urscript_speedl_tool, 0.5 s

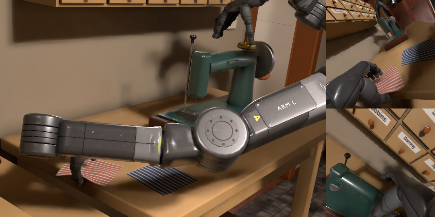R 219 172 1319, 0 100 0, -78 0 63, 96, tips 15 -12 123, 21 106 124, 4 106 125, -13 107 122, -28 104 102. L -126 426 909, 9 90 42, -19 43 -88, 55, tips 15 -12 124, 21 -81 125, 4 -82 125, -13 -82 122, -27 -84 109. Camera 445, 3 29 96, 100 -10 0

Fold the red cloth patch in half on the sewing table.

speedl(in_tool([0.000, 0.000, 0.000, 0.00, 0.00, 0.00]), a=5) # right
rq_move(0) # right
set_thumb([0.000, 0.000, 0.000]) # right
set_index([0.000, 0.000, 0.000]) # right
set_middle([0.000, 0.000, 0.000]) # right
set_ring([0.000, 0.000, 0.000]) # right
set_little([0.000, 0.000, 0.000]) # right
speedl(in_tool([0.003, -0.028, -0.010, -0.22, 0.02, 0.07]), a=5) # left
rq_move(109) # left
set_thumb([0.000, 0.000, 0.000]) # left
set_index([0.000, 0.000, 0.000]) # left
set_middle([0.000, 0.000, 0.000]) # left
set_ring([0.000, 0.000, 0.000]) # left
set_little([0.000, 0.000, 0.000]) # left
